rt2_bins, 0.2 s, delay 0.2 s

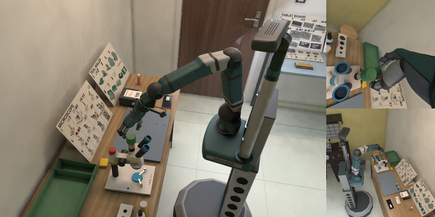R 459 346 378, 19 -12 -97, 54 84 0, 60, tips 15 9 124, 24 84 125, 6 84 126. Base. Camera 42 1157 1321, 23 -71 -66, -94 -34 4

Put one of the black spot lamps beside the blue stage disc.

0 129 126 134 125 128 129 112 128 133 128 128 123 128 128 123 128 128 128 128
